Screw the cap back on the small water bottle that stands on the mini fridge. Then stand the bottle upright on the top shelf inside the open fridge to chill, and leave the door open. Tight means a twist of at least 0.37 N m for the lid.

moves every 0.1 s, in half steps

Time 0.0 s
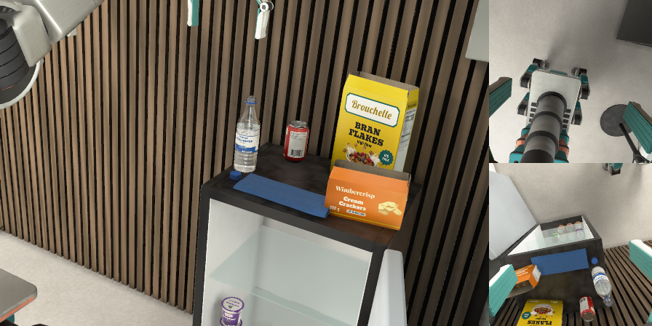C523 R494555533500600500412500547144e428529567 L381576601500600500588500453144e303522631

R500500500500500500460
R510510505503500503460
R523526511508498510460e520488485
R545550523513498521460e542478467
R568574534521496531460e568468444
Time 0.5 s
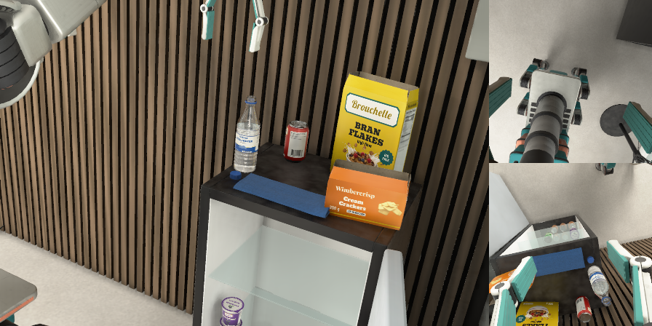C523 R498559535493600504412492546095e431527565 L381576601500600500588500453144e303522631

R583590542525496536460e593466423
R592598548530494539464e610478407
R585600554532492538500e615490397
R574600560530490534500e614508397
R551602572528484522500e580520429
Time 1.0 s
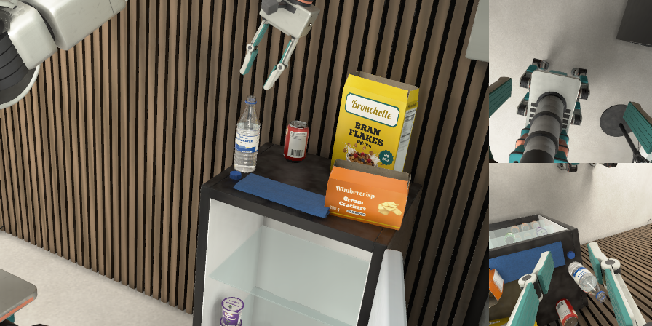C523 R515579545465592520416460537050e452523547 L381576601500600500588500453144e303522631

R521604582525478506500e535534486
R496608590522472489500e485544545
R481612590517468473500
R476616588511466465500
R476618586510466461500
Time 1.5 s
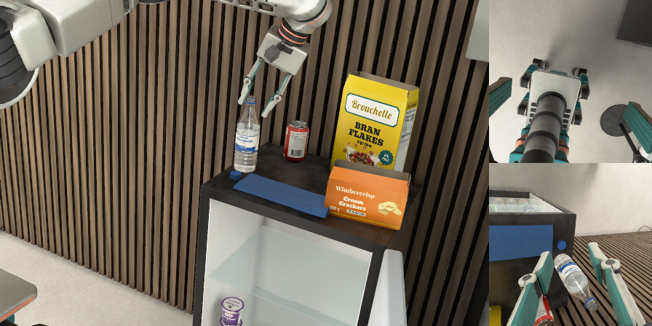C523 R514601562469592525407465514050e452532553 L381576601500600500588500453144e303522631

R475616584510466461500
R473616585508466461500
R473616585508468461500
R475616584508468461500e411578567
R478620579508472468500
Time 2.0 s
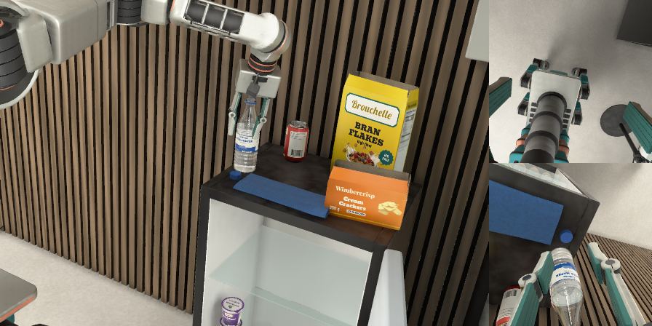C523 R509625579488596526401491490050e435548571 L381576601500600500588500453144e303522631

R480624572506480475500
R485614558503488484500
R489594544
R494564527
hold
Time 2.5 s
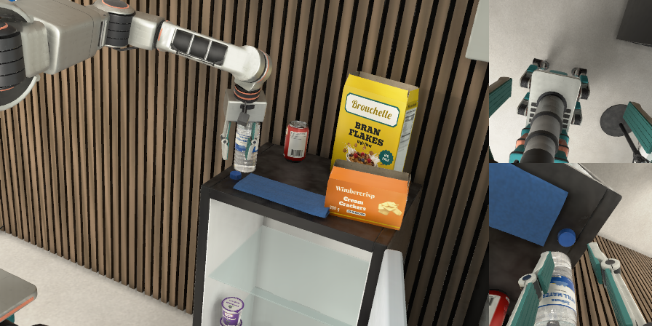C523 R506644588495596527402499482050e427563576 L381576601500600500588500453144e303522631

hold
R499504503
hold
hold
R500502500500500500488
R503514501
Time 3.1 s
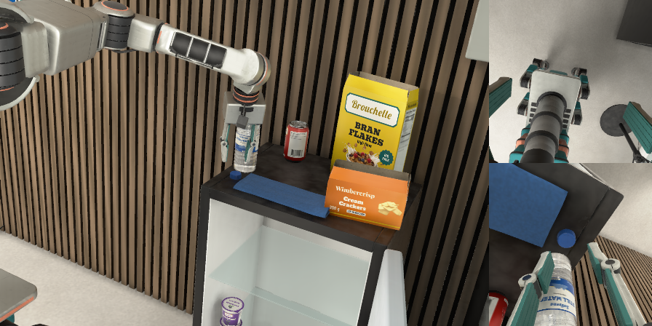C523 R506645589495596527402500482050e427564576 L381576601500600500588500453144e303522631

R503528503
R504544507502500499500
R505556509
R503552508
R500544506
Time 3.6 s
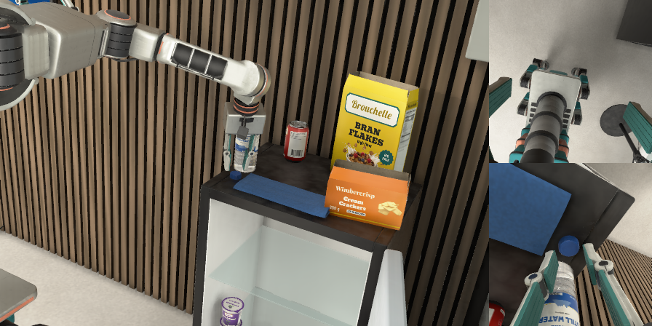C523 R507653590495596527402500482038e428570576 L381576601500600500588500453144e303522631

R500530506
R499522504
R501512502
hold
hold
